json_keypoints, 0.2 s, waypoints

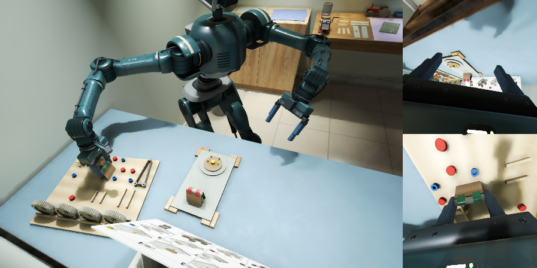R 136 -688 51, 0 0 -100, 63 -78 0, 56. L 485 -107 127, -10 -56 -82, 98 -18 0, 110. Base. Camera 825 -676 712, -61 40 -69, 61 79 -9
{"right": {"points": [135.4, -687.6, 171.1, 112.0, -658.4, 51.0, 159.7, -717.5, 51.3]}, "left": {"points": [497.3, -40.4, 225.8, 548.8, -119.2, 127.1, 421.1, -95.3, 126.8]}, "base": [0.0, 0.0, 0.000]}

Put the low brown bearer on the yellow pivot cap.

{"right": {"points": [135.4, -687.6, 171.3, 114.1, -661.2, 51.1, 157.4, -714.9, 51.4]}}
